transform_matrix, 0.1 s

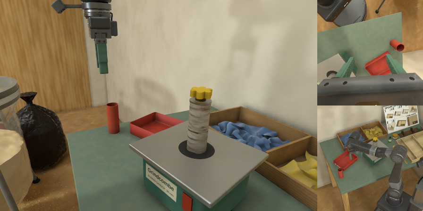R 452 41 280, 0 0 -100, 58 82 0, 80. Camera 84 -404 377, 77 54 -35, 58 -82 1
matrix: -0.815 0.579 0.003 0.452 0.579 0.815 0.001 0.041 -0.001 0.003 -1.000 0.280; gripper: 0.080

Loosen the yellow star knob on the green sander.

matrix: -0.726 0.687 0.003 0.452 0.687 0.726 0.001 0.024 -0.001 0.002 -1.000 0.281
